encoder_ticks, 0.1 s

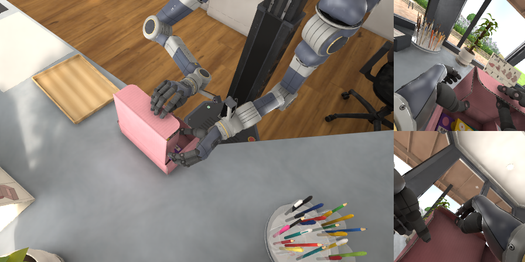R joints 33 39 -105 97 -78 -69 100, 535 -1 979, 97 9 -25, 24 8 97, 0, tips 16 45 122, 22 58 126, 2 57 127, -14 56 123, -27 57 108. L joints -25 3 19 107 20 -38 57, 553 71 914, 50 -79 -34, -84 -53 0, 62, tips 15 -8 125, 21 -85 125, 4 -85 125, -12 -86 122, -28 -88 109. Torso joints 532. Base. Camera 808 282 1554, -45 -26 -86, -65 75 11
2428,2496,858,3156,1161,1263,3186,0,16,45,122,22,58,126,2,57,127,-14,56,123,-27,57,108,1761,2084,2268,3263,2277,1615,2696,62,15,-8,125,21,-85,125,4,-85,125,-12,-86,122,-28,-88,109,532,0,0,2048

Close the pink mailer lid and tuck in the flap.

2429,2494,857,3154,1168,1265,3187,0,17,73,106,21,44,121,5,44,121,-14,55,122,-27,57,108,1759,2105,2266,3243,2268,1616,2698,62,15,-8,125,21,-85,125,4,-84,125,-12,-86,122,-28,-88,109,532,0,0,2048
